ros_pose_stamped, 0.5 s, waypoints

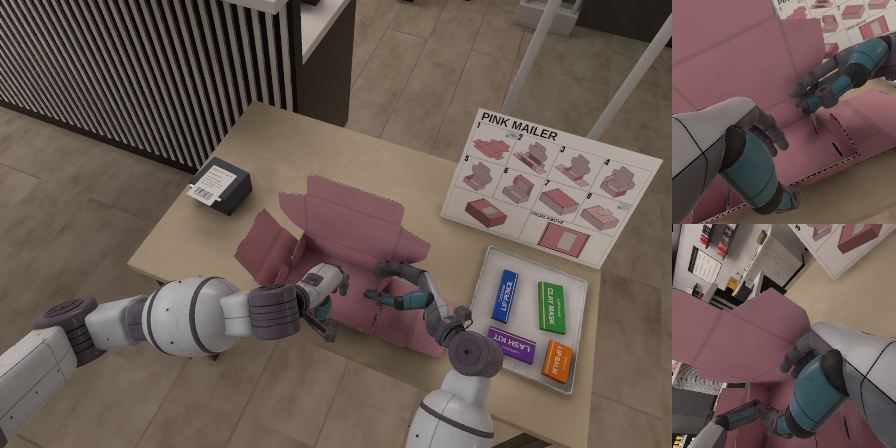R 743 -152 115, -9 98 -15, 94 4 -33, 63, tips 21 17 153, 30 99 155, 6 101 155. L 671 -75 71, 9 -17 -98, -100 -4 -9, 57, tips 21 -18 153, 30 -96 154, 6 -96 154. Base. Camera 290 -219 993, 52 20 -83, 40 -92 3
right_pose: {position: {x: 0.7429, y: -0.1517, z: 0.1150}, orientation: {x: -0.599, y: -0.468, z: -0.351, w: 0.547}}
right_gripper: {position: 0.0630}
right_thumb: {thumb_x: 0.0214, thumb_y: 0.0165, thumb_z: 0.1534}
right_index: {index_x: 0.0300, index_y: 0.0991, index_z: 0.1547}
right_middle: {middle_x: 0.0060, middle_y: 0.1007, middle_z: 0.1549}
left_pose: {position: {x: 0.6715, y: -0.0755, z: 0.0713}, orientation: {x: 0.714, y: -0.693, z: 0.094, w: 0.030}}
left_gripper: {position: 0.0574}
left_thumb: {thumb_x: 0.0211, thumb_y: -0.0181, thumb_z: 0.1530}
left_index: {index_x: 0.0300, index_y: -0.0959, index_z: 0.1545}
left_middle: {middle_x: 0.0060, middle_y: -0.0959, middle_z: 0.1544}
base: {forward: 0.0000, left: 0.0000, turn_left: 0.000}

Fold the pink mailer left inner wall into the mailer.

right_pose: {position: {x: 0.7474, y: -0.1534, z: 0.0996}, orientation: {x: -0.609, y: -0.450, z: -0.338, w: 0.559}}
right_gripper: {position: 0.0700}
right_thumb: {thumb_x: 0.0215, thumb_y: 0.0168, thumb_z: 0.1537}
right_index: {index_x: 0.0300, index_y: 0.0992, index_z: 0.1547}
right_middle: {middle_x: -0.0038, middle_y: 0.1167, middle_z: 0.1548}
left_pose: {position: {x: 0.6849, y: -0.0762, z: 0.0733}, orientation: {x: 0.715, y: -0.692, z: 0.094, w: 0.031}}
left_gripper: {position: 0.0543}
left_thumb: {thumb_x: 0.0218, thumb_y: -0.0216, thumb_z: 0.1540}
left_middle: {middle_x: 0.0060, middle_y: -0.0958, middle_z: 0.1543}
base: {forward: 0.0003, left: -0.0002, turn_left: 0.000}
